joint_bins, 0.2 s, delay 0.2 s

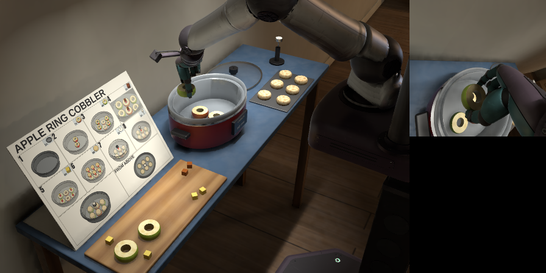R joints -57 56 -55 100 19 25 46, 578 68 182, -5 -6 -100, 77 -64 0, 34, tips 15 12 124, 15 78 125, 6 45 63, -10 43 56, -22 41 51. Torso joints 779. Base. Camera -172 1027 890, 47 -66 -59, -82 -57 -2

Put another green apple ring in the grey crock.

132 140 136 125 133 119 132 51 128 128 128 128 128 128 128 128 128 128 128 128 128 128 128 128 128 128 128
